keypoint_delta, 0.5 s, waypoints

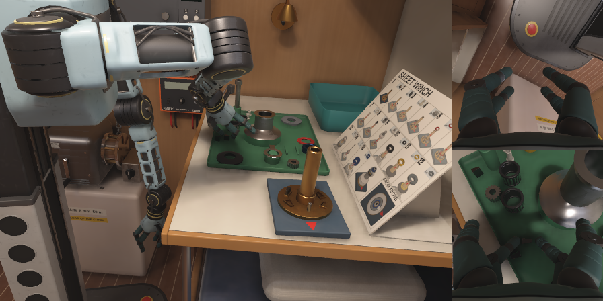R 33 441 971, 35 78 52, 83 0 -56, 112, tips 19 -80 124, 19 80 124, -19 21 131, -19 -21 131. L -240 896 924, -20 98 -2, -81 -18 -55, 46, tips 19 31 131, 19 -31 131, -19 -31 131, -19 31 131. Base. Camera 1358, 2 47 88, 100 -5 0

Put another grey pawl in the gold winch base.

R500506500499499500499499501t500500500i500500500m500493500r500507500 L500500500496499498503501503t500500500i500500501m500500501r500500501
